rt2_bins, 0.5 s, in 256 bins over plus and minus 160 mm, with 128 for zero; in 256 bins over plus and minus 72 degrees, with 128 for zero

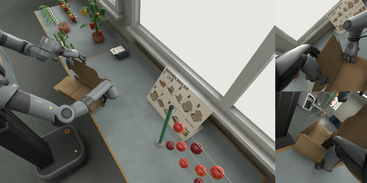R 486 -124 842, -5 14 -99, -39 91 15, 44, tips 17 17 124, 26 77 125, 6 78 125, -15 77 121. L 443 26 1096, 0 0 -100, -100 6 0, 75, tips 17 -1 124, 28 -93 125, 6 -93 124, -17 -93 121. Base. Camera 324 -862 1895, 34 50 -80, 84 -54 2

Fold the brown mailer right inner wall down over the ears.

0 128 128 119 121 125 129 143 128 128 128 128 127 128 128 127 128 128 128 128 128 128 128 128 128 128 56 128 128 128 128 128 128 128 128 128 128 128 128 128 128 128
